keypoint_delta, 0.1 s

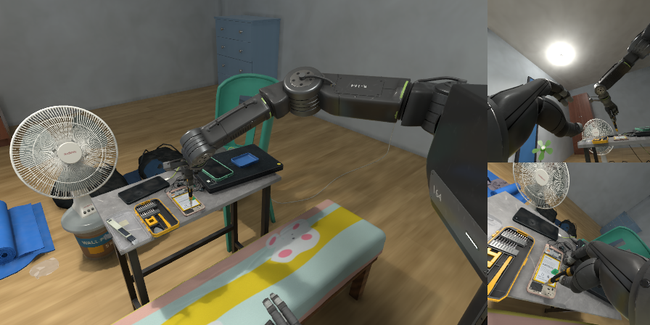R -163 501 740, -2 100 3, -36 -4 93, 6, tips 13 30 104, 20 48 105, 6 49 104, -8 36 46, -19 35 42. L 58 492 326, -43 19 89, 43 90 2, 41, tips 12 -13 105, 20 -66 106, 5 -66 105, -8 -34 55, -18 -33 50. Camera 602, 0 50 87, 100 0 0

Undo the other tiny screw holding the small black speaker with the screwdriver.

R501502502501499506494500489t502518493i498490496m499491495r500499501l500500500 L500500500499500500499500501t500500500r500500500l500500499
